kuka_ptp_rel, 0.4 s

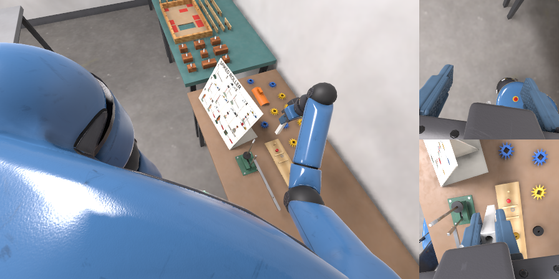R joints -17 30 87 9 -104 -31, 607 -21 1102, 17 20 -96, 78 -63 0, 19. L joints 87 -10 128 24 -106 -58, 182 517 1056, 40 15 -91, 34 -94 0, 94. Torso joints 841. Base. Camera 84 32 1747, 39 23 -89, 51 -86 0

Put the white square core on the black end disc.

R: PTP_REL {A1 -5.10, A2 -2.44, A3 10.90, A4 -0.84, A5 -7.75, A6 5.82}
R: GRIP(12.5)
